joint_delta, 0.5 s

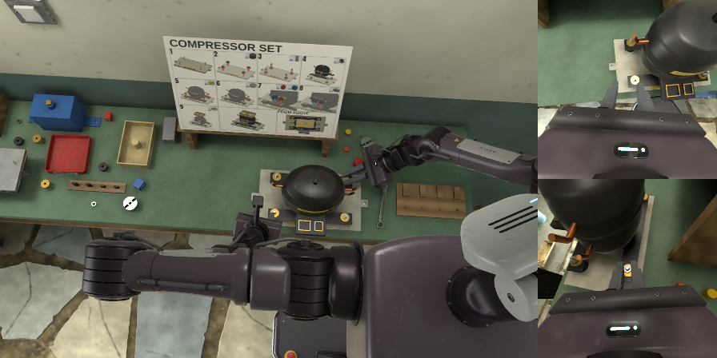R joints 57 16 -106 61 -28 26 -148, 432 72 59, -18 72 -67, 97 25 0, 12. L joints 21 90 -98 127 25 -29 -113, 291 305 130, 56 -10 -82, -17 -98 0, 32. Torso joints 940. Base. Camera -15 275 1339, 32 2 -95, 5 -100 0

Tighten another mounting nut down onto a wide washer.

R412593579646607297602488 L500500500499499500501500 B500500500
